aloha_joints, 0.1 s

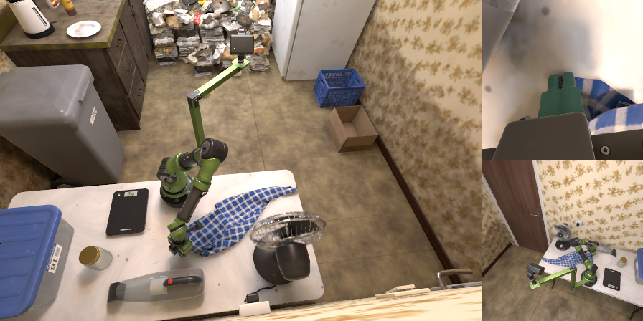R joints -31 42 -75 140 58 42 -17, 231 -193 768, 7 -20 -98, -100 0 -7, 3. Camera 534 -223 1819, -32 44 -84, 78 62 3
[-0.544, 0.731, -1.314, 2.444, 1.008, 0.728, -0.292, 0.03]

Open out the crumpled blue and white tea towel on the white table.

[-0.657, 0.698, -1.466, 2.435, 0.836, 0.804, -0.206, 0.01]
